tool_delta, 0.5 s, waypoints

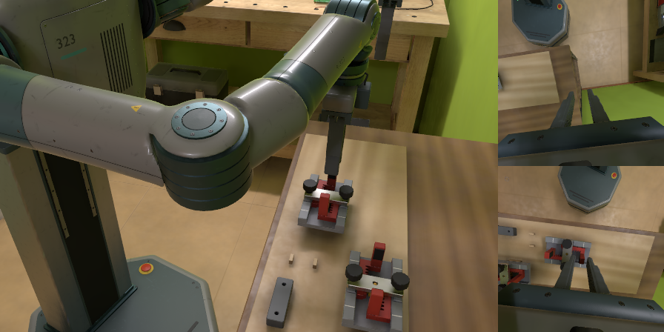R 150 499 696, 0 100 0, 28 0 96, 28. L 297 422 1022, 0 100 0, 25 0 97, 33. Base. Camera 608, 0 59 81, 100 1 0

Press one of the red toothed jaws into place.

R501501522500500500500 L499499500499500500500 B500500500
